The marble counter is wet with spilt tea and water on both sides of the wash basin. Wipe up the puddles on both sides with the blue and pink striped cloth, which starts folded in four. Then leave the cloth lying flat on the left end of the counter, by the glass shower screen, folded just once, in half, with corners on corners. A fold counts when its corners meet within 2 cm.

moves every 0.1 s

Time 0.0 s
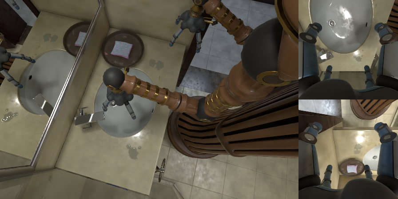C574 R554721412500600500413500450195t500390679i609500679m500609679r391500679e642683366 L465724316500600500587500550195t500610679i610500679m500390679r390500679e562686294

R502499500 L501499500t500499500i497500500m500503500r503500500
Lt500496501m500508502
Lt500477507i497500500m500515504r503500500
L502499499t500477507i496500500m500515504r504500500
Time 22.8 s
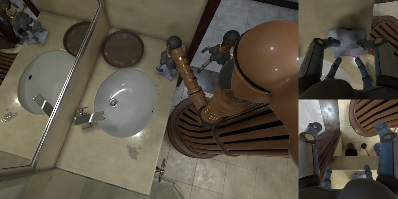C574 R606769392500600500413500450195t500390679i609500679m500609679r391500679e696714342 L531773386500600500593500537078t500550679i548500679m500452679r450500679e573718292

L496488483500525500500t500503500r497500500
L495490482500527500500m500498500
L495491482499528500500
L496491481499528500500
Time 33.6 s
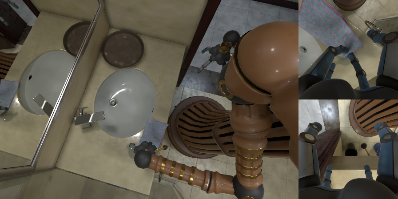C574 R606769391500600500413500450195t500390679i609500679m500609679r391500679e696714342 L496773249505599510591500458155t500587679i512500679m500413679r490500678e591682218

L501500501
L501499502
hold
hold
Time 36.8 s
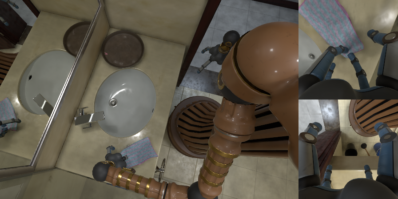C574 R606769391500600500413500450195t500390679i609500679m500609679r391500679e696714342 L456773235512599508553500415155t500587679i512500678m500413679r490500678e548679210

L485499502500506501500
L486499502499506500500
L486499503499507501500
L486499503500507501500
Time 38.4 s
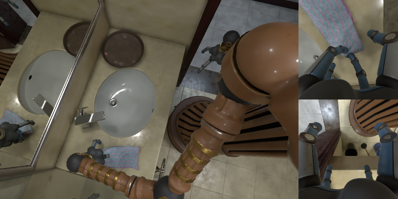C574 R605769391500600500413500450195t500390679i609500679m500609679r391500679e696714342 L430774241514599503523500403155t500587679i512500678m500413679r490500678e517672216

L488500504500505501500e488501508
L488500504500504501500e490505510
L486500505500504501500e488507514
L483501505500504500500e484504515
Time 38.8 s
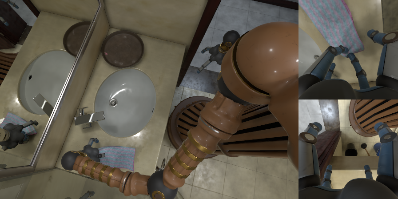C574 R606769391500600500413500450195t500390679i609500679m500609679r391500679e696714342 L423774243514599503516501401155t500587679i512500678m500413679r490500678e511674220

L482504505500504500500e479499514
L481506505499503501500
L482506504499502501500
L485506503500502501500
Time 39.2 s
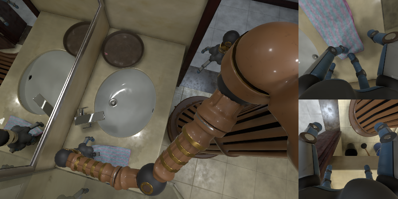C574 R605769391500600500413500450195t500390679i609500679m500609679r391500679e696714342 L414777245515599502511500401155t500587679i512499678m500413679r490500678e502673226

L486506502500502501500
L486506502
L486506503499501501500
L487506503500502501500
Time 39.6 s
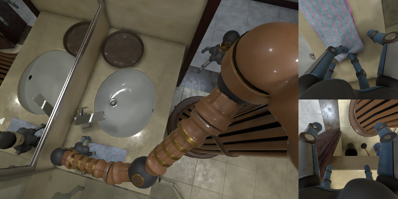C574 R605769391500600500413500450195t500390679i609500679m500609679r391500679e696714342 L408781246514599502509500400155t500587679i512499678m500413679r490500678e494672232

L492504501
hold
hold
hold
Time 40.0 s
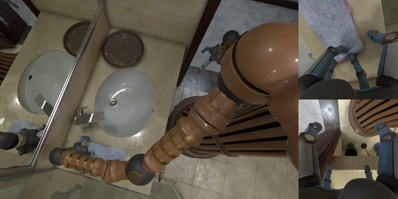C574 R605769391500600500413500450195t500390679i609500679m500609679r391500679e696714342 L406782246514599502508501400155t500587679i512499678m500413679r490500678e492671235

hold
hold
hold
hold
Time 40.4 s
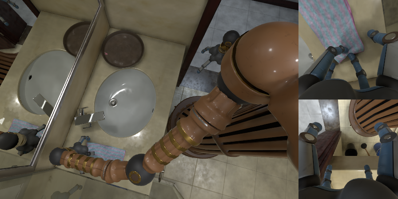C574 R605769391500600500413500450195t500390679i609500679m500609679r391500679e696714342 L406782246514599502508501400155t500587679i512499678m500413679r490500678e492671235

hold
Lr494500500
hold
Lr494500501
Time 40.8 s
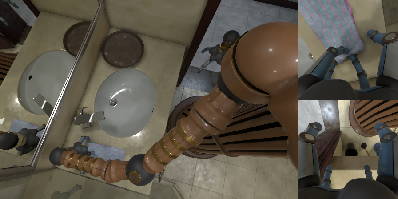C574 R605769391500600500413500450195t500390679i609500679m500609679r391500679e696714342 L406782246514599502508501400155t500587679i508500676m500413679r484500678e492671235

Li494500497r494500500
Lr494500500
Lr494500500
Lr494500500
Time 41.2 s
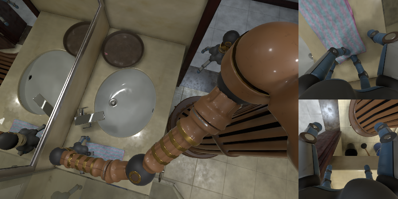C574 R605769391500600500413500450195t500390679i609500679m500609679r391500679e696714342 L406782246514599502508501400155t500587679i504500674m500413679r477500678e492671235

Lr494500500
Lr494500499
Lr493500500
Lr492500501
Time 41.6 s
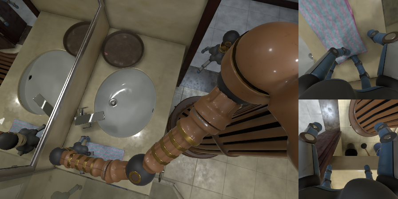C574 R605769391500600500413500450195t500390679i609500679m500609679r391500679e696714342 L406782246514599502508501400155t500587679i503500674m500413679r470500678e492671235

hold
hold
L495495500
L490490501499499501500
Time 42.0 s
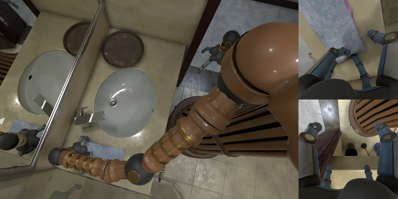C574 R605769391500600500413500450195t500390679i609500679m500609679r391500679e696714342 L404781246514599502508500400155t500587679i503500674m500413679r466500679e491671235

L493482501499497503500
L499475500499494506500
L509472498499492506500
L519474499500491505500
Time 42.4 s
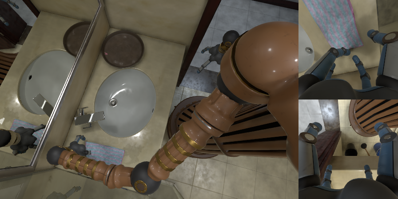C574 R605769391500600500413500450195t500390679i609500679m500609679r391500679e696714342 L404772246507600500516499401155t500587679i503500674m500413679r466500679e497670228

L529479498500490503500
L537482498500489502500
L541483499500489501500
L541483499500489500500e541512486
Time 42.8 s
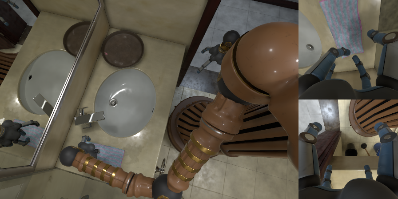C574 R606769391500600500413500450195t500390679i609500679m500609679r391500679e696714342 L418763246502600500532500405155t500587679i503500674m500413679r466500679e515673217

L541484498500489500500e540511489
L541484498501489500500
L541483499501489500500
L538484499500490500500
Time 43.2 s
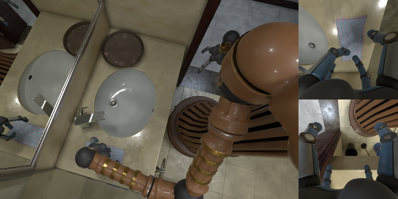C574 R606769391500600500413500450195t500390679i609500679m500609679r391500679e696714342 L437755245499600500549501413155t500587679i503500674m500413679r466500679e535677212

L524491499500494499500
L509498500
hold
L500500501500500499500
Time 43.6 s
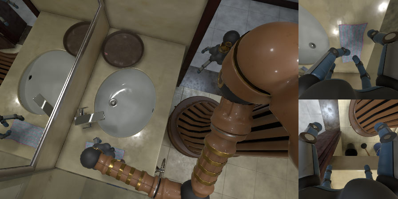C574 R605769391500600500413500450195t500390679i609500679m500609679r391500679e696714342 L441754245500600500552500415155t500587679i503500674m500413679r466500679e540678212

L503498503500499500500t500478500i519500505m500521500r478500501
L515496514500494500500t500484500i559500506m500516500r463500500
L528494527500489500500t500493500i566500505m500507500r461500500
L532493533500486500500t500510500i563500501m500491500r468500499
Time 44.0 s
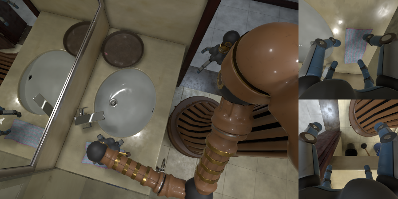C574 R606769391500600500413500450195t500390679i609500679m500609679r391500679e696714342 L449752252500600500562501422127t500574679i556500681m500426679r431500680e545681213

L533493534500486499500t500516500i542500498m500484500r476500499
L532494533500486499500t500518500i529500498m500482500r479500499
L531494532500486499500t500518500i522500499m500482500r481500500
L531494533500486499500t500515500i520500499m500482499r481500499
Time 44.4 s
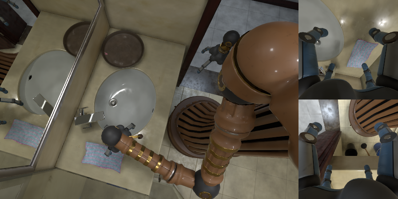C574 R606769391500600500413500450195t500390679i609500679m500609679r391500679e696714342 L461750265499600500576501435165t500593679i591500679m500408679r408500679e554689220

L532493533500486499500t500515500i519500499m500482499r482500499e512505504
L533493533500486499500t500509501r488500500e508499498
L530494530500487499500t500506500i506500500e503495494
L519497519501492499500t500505499e499494494
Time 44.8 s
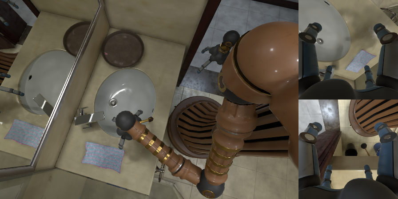C574 R606769391500600500413500450195t500390679i609500679m500609679r391500679e696714342 L475747281499600500589501454195t500608680i610500679m500390678r390500679e559690220

L507499506t500503499
Lt500501500
Lt500499500
hold
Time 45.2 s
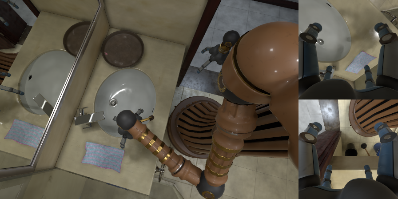C574 R605769391500600500413500450195t500390679i609500679m500609679r391500679e695714342 L476747281500600501589500454195t500610679i610500679m500390678r390500679e559689219

hold
hold
hold
hold
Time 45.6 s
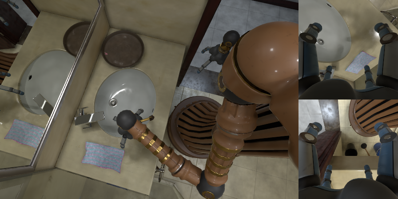C574 R606769391500600500413500450195t500390679i609500679m500609679r391500679e696714342 L476747281500600501589500454195t500610679i610500679m500390678r390500679e559689219

hold
L501499501
hold
hold
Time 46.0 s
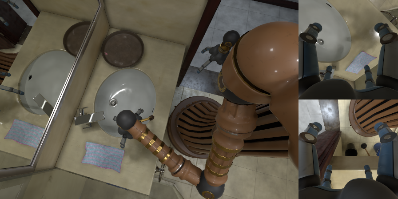C574 R605769391500600500413500450195t500390679i609500679m500609679r391500679e696714342 L476747281500600501589500454195t500610679i610500679m500390678r390500679e559689219

hold
hold
hold
hold
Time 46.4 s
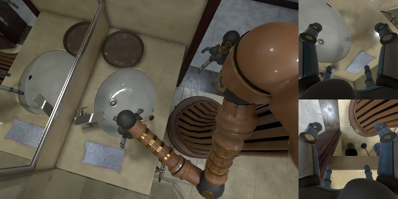C574 R605769391500600500413500450195t500390679i609500679m500609679r391500679e696714342 L476747281500600501589500454195t500610679i610500679m500390678r390500679e559689219

hold
hold
hold
hold
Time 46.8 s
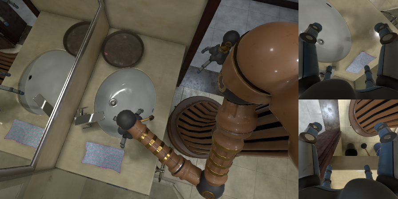C574 R605769391500600500413500450195t500390679i609500679m500609679r391500679e696714342 L476747281500600501589500454195t500610679i610500679m500390678r390500679e559689219

hold
hold
hold
hold
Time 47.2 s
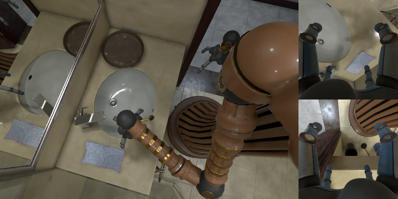C574 R605769391500600500413500450195t500390679i609500679m500609679r391500679e696714342 L476747281500600501589500454195t500610679i610500679m500390678r390500679e559689219

hold
hold
hold
hold
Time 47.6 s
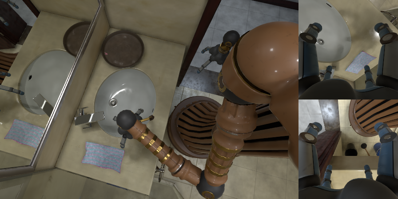C574 R605769391500600500413500450195t500390679i609500679m500609679r391500679e696714342 L476747281500600501589500454195t500610679i610500679m500390678r390500679e559689219

hold
hold
hold
hold
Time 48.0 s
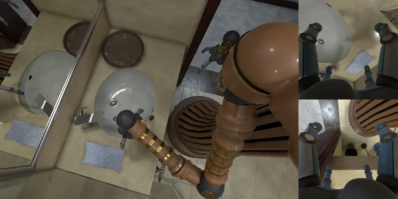C574 R605769391500600500413500450195t500390679i609500679m500609679r391500679e696714342 L476747281500600501589500454195t500610679i610500679m500390678r390500679e559689219

hold
hold
hold
hold
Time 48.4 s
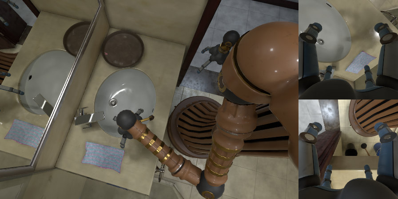C574 R605769391500600500413500450195t500390679i609500679m500609679r391500679e696714342 L476747281500600501589500454195t500610679i610500679m500390678r390500679e559689219

hold
hold
hold
hold
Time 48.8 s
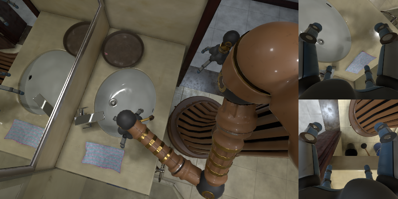C574 R605769391500600500413500450195t500390679i609500679m500609679r391500679e696714342 L476747281500600501589500454195t500610679i610500679m500390678r390500679e559689219

hold
hold
hold
hold
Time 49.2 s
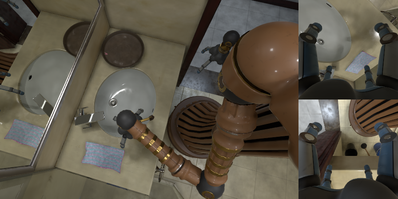C574 R605769391500600500413500450195t500390679i609500679m500609679r391500679e696714342 L476747281500600501589500454195t500610679i610500679m500390678r390500679e559689219

hold
hold
hold
hold
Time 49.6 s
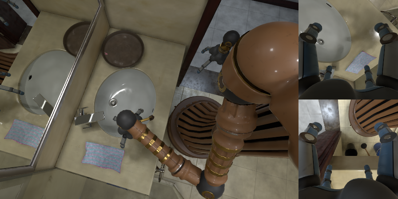C574 R605769391500600500413500450195t500390679i609500679m500609679r391500679e696714342 L476747281500600501589500454195t500610679i610500679m500390678r390500679e559689219

hold
hold
hold
hold
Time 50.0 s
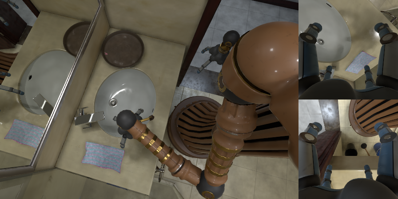C574 R605769391500600500413500450195t500390679i609500679m500609679r391500679e696714342 L476747281500600501589500454195t500610679i610500679m500390678r390500679e559689219

hold
hold
hold
hold
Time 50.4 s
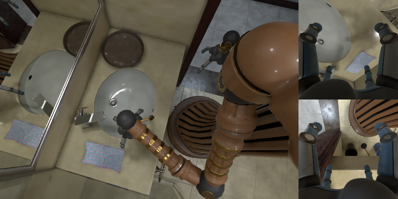C574 R605769391500600500413500450195t500390679i609500679m500609679r391500679e696714342 L476747281500600501589500454195t500610679i610500679m500390678r390500679e559689219

hold
hold
hold
hold
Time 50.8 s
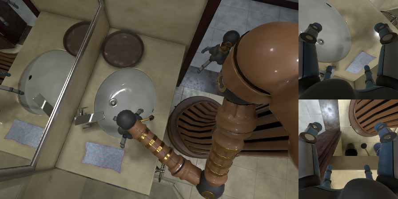C574 R605769391500600500413500450195t500390679i609500679m500609679r391500679e696714342 L476747281500600501589500454195t500610679i610500679m500390678r390500679e559689219

hold
hold
hold
hold
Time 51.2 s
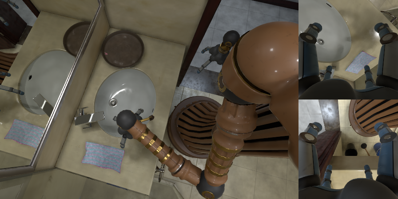C574 R605769391500600500413500450195t500390679i609500679m500609679r391500679e696714342 L476747281500600501589500454195t500610679i610500679m500390678r390500679e559689219

hold
hold
hold
hold
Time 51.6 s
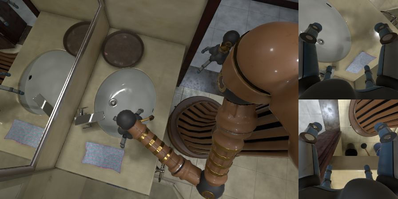C574 R605769391500600500413500450195t500390679i609500679m500609679r391500679e696714342 L476747281500600501589500454195t500610679i610500679m500390678r390500679e559689219

hold
hold
hold
hold
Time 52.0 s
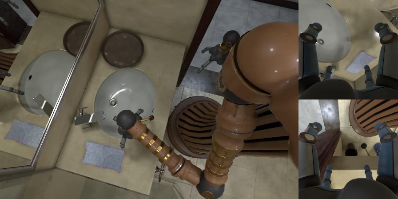C574 R605769391500600500413500450195t500390679i609500679m500609679r391500679e696714342 L476747281500600501589500454195t500610679i610500679m500390678r390500679e559689219

hold
hold
hold
hold
